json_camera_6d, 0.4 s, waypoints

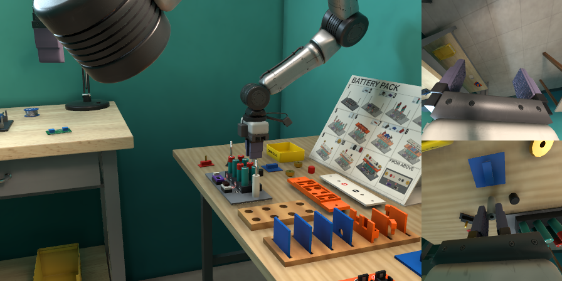R 130 38 1305, 1 96 27, 30 25 -92, 17. L -229 -143 701, 1 96 26, -23 26 -94, 94. Base. Camera 439, -1 -96 -26
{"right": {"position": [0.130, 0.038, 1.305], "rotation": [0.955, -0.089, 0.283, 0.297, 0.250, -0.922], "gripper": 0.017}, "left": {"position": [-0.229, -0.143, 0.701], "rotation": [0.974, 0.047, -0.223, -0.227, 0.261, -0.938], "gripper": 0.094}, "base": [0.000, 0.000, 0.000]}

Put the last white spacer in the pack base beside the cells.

{"right": {"position": [0.130, 0.017, 1.298], "rotation": [0.955, -0.090, 0.283, 0.297, 0.251, -0.921], "gripper": 0.009}, "left": {"position": [-0.228, -0.143, 0.701], "rotation": [0.974, 0.047, -0.223, -0.227, 0.261, -0.938], "gripper": 0.094}, "base": [0.000, 0.000, 0.000]}
